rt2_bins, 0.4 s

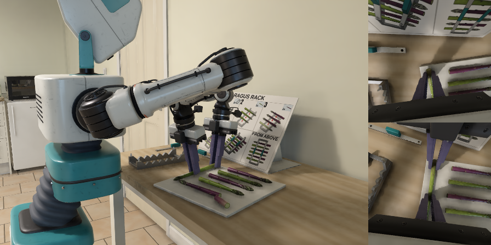R 399 -73 27, 25 7 -97, 24 -97 -1, 11. L 508 -45 24, -17 -4 -98, 24 -97 0, 14. Base. Camera -143 -948 376, 49 85 -18, 87 -50 0

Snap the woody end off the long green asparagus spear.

0 123 127 140 128 128 128 255 122 127 140 128 128 128 255 128 128 128
